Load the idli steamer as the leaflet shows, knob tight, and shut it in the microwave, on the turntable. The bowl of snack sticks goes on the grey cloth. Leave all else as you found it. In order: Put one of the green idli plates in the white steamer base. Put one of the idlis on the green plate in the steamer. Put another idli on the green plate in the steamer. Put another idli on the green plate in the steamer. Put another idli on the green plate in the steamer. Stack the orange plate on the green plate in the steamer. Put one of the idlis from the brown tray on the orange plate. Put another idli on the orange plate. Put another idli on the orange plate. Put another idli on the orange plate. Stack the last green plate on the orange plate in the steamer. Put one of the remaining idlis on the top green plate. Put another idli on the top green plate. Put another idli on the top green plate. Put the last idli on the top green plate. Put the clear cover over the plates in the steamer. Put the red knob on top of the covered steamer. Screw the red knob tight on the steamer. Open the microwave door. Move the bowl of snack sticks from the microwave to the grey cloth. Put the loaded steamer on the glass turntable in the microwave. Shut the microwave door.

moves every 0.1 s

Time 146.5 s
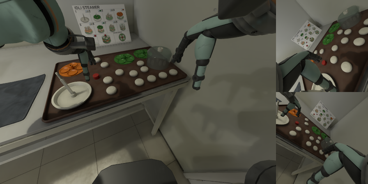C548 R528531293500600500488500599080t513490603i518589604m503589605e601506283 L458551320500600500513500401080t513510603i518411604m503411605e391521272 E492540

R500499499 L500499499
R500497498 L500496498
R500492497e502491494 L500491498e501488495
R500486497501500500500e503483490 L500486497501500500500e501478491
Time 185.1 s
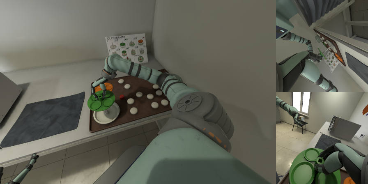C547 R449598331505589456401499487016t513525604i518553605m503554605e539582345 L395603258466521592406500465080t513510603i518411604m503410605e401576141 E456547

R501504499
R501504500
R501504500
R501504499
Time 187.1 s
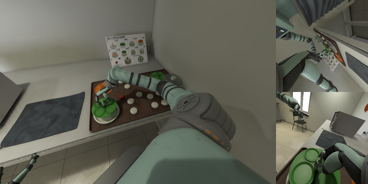C547 R448617331505589455401499487016t513524604i518553605m503554605e539591341 L395603259466521592406500465080t513510603i518411604m503410605e401576141 E456547

R501527500
R501525500
R502518499
R502509499t501511497i499492498m501496499
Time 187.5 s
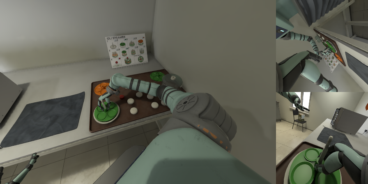C547 R449627330505589455401499487016t513524604i518553605m503554605e540596337 L395603259466521592406500465080t513510603i518411604m503410605e401576141 E456547

R501503500t500504499i499497499m500499499
R501500500t500499500i500501500m500501500e498504498
Rt500499500i500501500
Rt500498500i500502500m500502500
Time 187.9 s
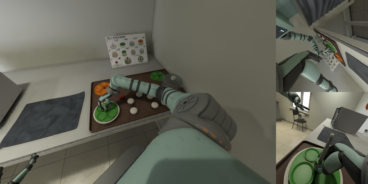C547 R449628331505589456401499487019t513522605i518554606m503555605e539597336 L395602258466521592406500465080t513510603i518411604m503410605e401575141 E456547

Rt500498500i500502500m500503500
Rt500495500i500507500m500506500
Rt500491500i500511500m500509500
hold
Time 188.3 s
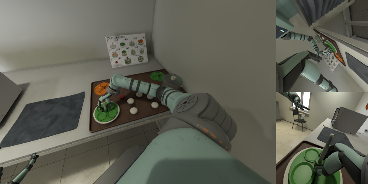C547 R449628331505589456401499487034t513516605i518563606m503562605e539597336 L395602258466521592406500465080t513510603i518411604m503410605e401575141 E456547

Rt500495500m500505500
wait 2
Ri499500500
R501498500
R501494502
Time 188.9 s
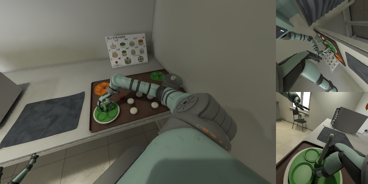C547 R449628331505589456401499487040t513513604i518566606m503566605e539597336 L395603258466521592406500465080t513510603i518411604m503410605e401575141 E456547

R501488504
R501482507501500500500
R503478510502501500500t500498500i500502500m500503500
R510479515504502500500t500492500i500508500m500508500
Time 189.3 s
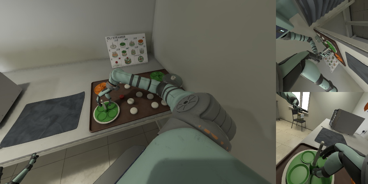C547 R449621334505590457401499488041t513513605i517566606m503566605e540593339 L395603258466521592406500465080t513510603i518411604m503410605e401575141 E456547

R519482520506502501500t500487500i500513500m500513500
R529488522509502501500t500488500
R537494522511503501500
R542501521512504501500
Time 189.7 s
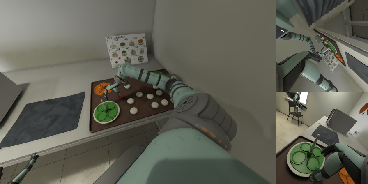C547 R460616344502595469400499492066t513500605i517579606m503579605e552588341 L395603258466521592406500465080t513510603i518411604m503410605e402575141 E456547

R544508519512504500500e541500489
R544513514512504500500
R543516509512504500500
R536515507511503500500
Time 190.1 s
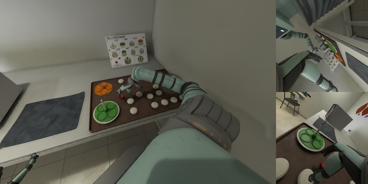C547 R481622352499599490400499499068t513499605i517579606m503579605e570588334 L395602258466521592406500465080t513510603i518411604m503410605e401575141 E456547

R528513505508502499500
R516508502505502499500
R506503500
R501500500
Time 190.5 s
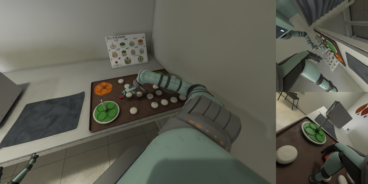C547 R487626353499600496400499501068t513499605i517579606m503579605e578588330 L395602259466521592406500465080t513510603i518411604m503410605e401575141 E456547

hold
hold
R501499499
R501497500t500503500i500499500m500497500
R499488504501503500500t500505500i500497500m500496500
